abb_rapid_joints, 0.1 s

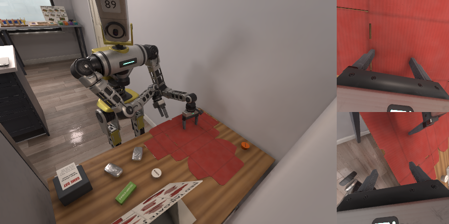R joints 32 -18 -98 85 -1 -104 30, 259 170 850, 59 -1 -81, 75 -38 55, 87. L joints 8 13 -3 100 17 -94 -13, 437 253 817, 22 -7 -97, -32 -95 0, 96. Torso joints 484. Base. Camera 806 -519 1567, -47 63 -61, 76 65 8
T_ROB_R: MoveAbsJ [32.4,-18.4,-98.2,84.6,-0.9,-104.0,29.8], vmax, fine, tool0;
T_ROB_R: g_MoveTo 86.6;
T_ROB_L: MoveAbsJ [8.3,13.4,-3.0,99.7,17.4,-93.9,-12.7], vmax, fine, tool0;
T_ROB_L: g_MoveTo 96.0;
Set_torso [484.4];
Set_base [0.0,0.0,0.0];

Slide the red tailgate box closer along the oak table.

T_ROB_L: MoveAbsJ [7.7,13.6,-2.9,99.8,17.4,-93.9,-12.8], vmax, fine, tool0;
